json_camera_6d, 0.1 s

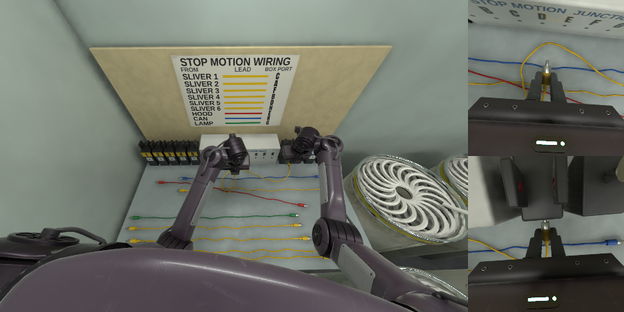R 263 27 749, 0 43 90, 100 -1 1, 13. L 3 63 689, 0 39 92, 100 -2 1, 13. Base. Head 10 52. Camera 679, 0 -61 -79
{"right": {"position": [0.263, 0.027, 0.749], "rotation": [-0.016, -0.902, 0.432, 1.000, -0.015, 0.006], "gripper": 0.013}, "left": {"position": [0.003, 0.063, 0.689], "rotation": [-0.021, -0.919, 0.394, 1.000, -0.018, 0.013], "gripper": 0.013}, "base": [0.000, 0.000, 0.000], "head": [0.175, 0.906]}

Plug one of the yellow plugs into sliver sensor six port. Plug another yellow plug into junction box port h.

{"right": {"position": [0.263, 0.025, 0.751], "rotation": [-0.016, -0.902, 0.432, 1.000, -0.015, 0.006], "gripper": 0.000}, "left": {"position": [0.003, 0.063, 0.689], "rotation": [-0.021, -0.919, 0.395, 1.000, -0.018, 0.013], "gripper": 0.000}, "base": [0.000, 0.000, 0.000], "head": [0.175, 0.906]}
